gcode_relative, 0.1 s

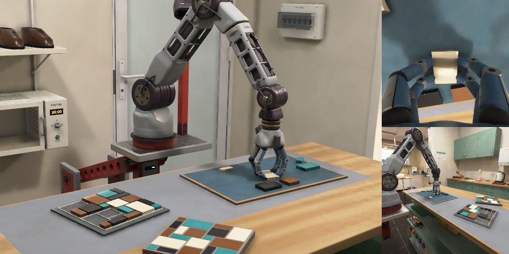R 780 123 25, 0 0 -100, 26 96 0, 41, tips 18 -29 146, 18 28 146, -18 28 146, -18 -29 146. Camera 1945 -1087 570, -77 59 -23, 60 80 2

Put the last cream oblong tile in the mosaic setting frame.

G91 G1 X0.0 Y0.0 Z5.0 A0.0 B0.0 C0.0 S26.0
